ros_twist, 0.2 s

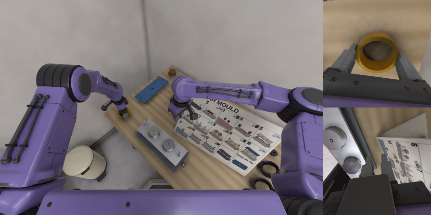R 441 -78 982, 0 0 -100, 64 -77 0, 20. L 568 249 826, 0 0 -100, 85 52 0, 81. Base. Head 0 55. Camera 124 0 1517, 57 0 -82, 0 -100 0

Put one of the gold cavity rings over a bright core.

right_twist: {linear: {x: 0.000, y: 0.000, z: 0.000}, angular: {x: 0.00, y: 0.00, z: 0.00}}
right_gripper: {position: 0.020}
left_twist: {linear: {x: 0.000, y: 0.001, z: 0.129}, angular: {x: 0.00, y: 0.00, z: 0.00}}
left_gripper: {position: 0.071}
cmd_vel: {linear: {x: 0.000, y: 0.000}, angular: {z: 0.00}}
head: {pan: 0.00, tilt: 0.00}
